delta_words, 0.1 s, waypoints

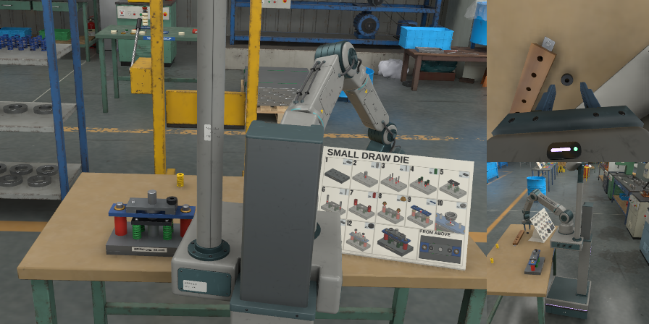R 445 746 1603, 0 100 0, 55 0 -83, 48. Base. Camera 809, 1 37 93, 100 -3 0

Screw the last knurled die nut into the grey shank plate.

R down 3 tipaway 0 B500500500
